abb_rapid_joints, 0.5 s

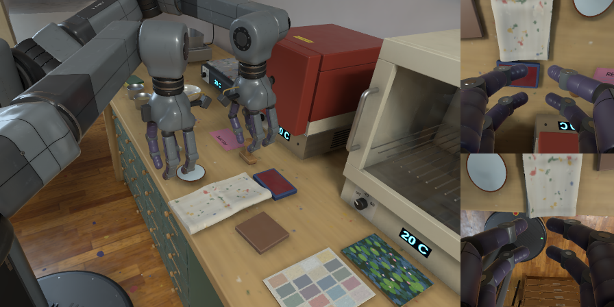R joints 102 10 -83 110 105 -95 142, 430 164 138, -1 -2 -100, 75 -66 0, 25, tips 22 -22 176, 22 22 176, -22 22 176, -22 -22 176. L joints -36 119 39 100 -73 85 165, 579 332 140, 7 8 -99, -75 66 0, 25, tips 22 22 176, 22 -22 176, -22 -22 176, -22 22 176. Torso joints 539. Camera 694 -369 568, -20 81 -56, 96 27 5
T_ROB_R: MoveAbsJ [101.6,10.3,-83.1,109.8,104.7,-95.1,141.9], vmax, fine, tool0;
T_ROB_R: g_MoveTo 24.6;
T_ROB_R: Set_thumb [22.1,-22.0,176.1];
T_ROB_R: Set_index [22.1,21.8,176.0];
T_ROB_R: Set_middle [-22.1,21.8,176.0];
T_ROB_R: Set_ring [-22.1,-21.8,175.8];
T_ROB_L: MoveAbsJ [-35.6,118.6,39.1,99.6,-73.2,84.7,165.5], vmax, fine, tool0;
T_ROB_L: g_MoveTo 25.2;
T_ROB_L: Set_thumb [21.9,22.5,175.7];
T_ROB_L: Set_index [22.1,-21.9,176.1];
T_ROB_L: Set_middle [-22.1,-22.3,176.1];
T_ROB_L: Set_ring [-22.1,21.9,175.8];
Set_torso [539.3];

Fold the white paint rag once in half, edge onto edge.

T_ROB_R: MoveAbsJ [103.4,10.1,-81.8,108.4,107.0,-96.5,141.3], vmax, fine, tool0;
T_ROB_R: g_MoveTo 24.5;
T_ROB_R: Set_thumb [22.1,-22.5,176.0];
T_ROB_R: Set_index [22.1,21.7,176.1];
T_ROB_R: Set_middle [-22.1,22.1,176.1];
T_ROB_R: Set_ring [-22.1,-22.2,175.9];
T_ROB_L: MoveAbsJ [-34.6,119.6,39.9,98.4,-71.9,86.7,165.0], vmax, fine, tool0;
T_ROB_L: g_MoveTo 26.1;
T_ROB_L: Set_thumb [21.9,22.3,175.5];
T_ROB_L: Set_index [22.1,-23.1,176.4];
T_ROB_L: Set_middle [-22.1,-22.4,176.0];
T_ROB_L: Set_ring [-22.1,21.7,175.9];
